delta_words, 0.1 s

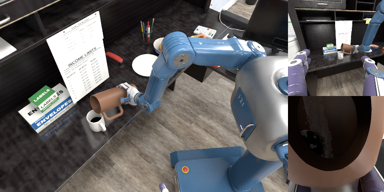R -121 895 714, -67 41 62, -6 -86 50, 15, tips 0 -24 143, 12 8 142, -12 8 143. L 2 683 134, -57 6 82, 82 10 56, 126, tips 0 75 145, 12 -74 147, -12 -74 147. Camera 1000, 1 80 61, 100 -1 0

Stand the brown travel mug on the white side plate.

R right 6 up 2 away 14 tipnear 4 cw 2 tipleft 4 close 14t500522491i500487495m500486494 L right 1 tipaway 0
